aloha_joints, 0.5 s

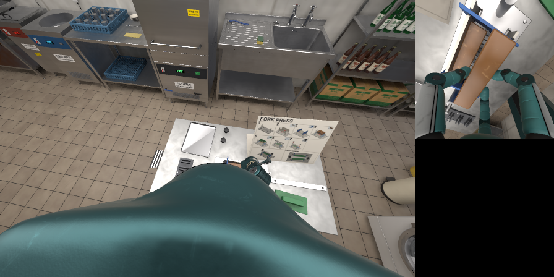R joints 43 -11 125 26 -84 141, 315 -152 127, 0 0 -100, -100 -1 0, 41, tips 0 -38 153, 21 12 149, -20 12 150. Torso joints 840. Base. Camera 95 11 866, 47 8 -88, 17 -99 0
[0.750, -0.190, 2.184, 0.461, -1.459, 2.457, 0.27, 0.000, -0.038, 0.153, 0.021, 0.012, 0.149, -0.020, 0.012, 0.150, 0.840, 0.000, 0.000, 0.000]

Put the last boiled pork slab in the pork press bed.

[0.754, -0.199, 2.164, 0.465, -1.434, 2.441, 0.17, 0.000, -0.015, 0.145, 0.008, 0.004, 0.143, -0.003, 0.002, 0.141, 0.840, 0.000, 0.000, 0.000]
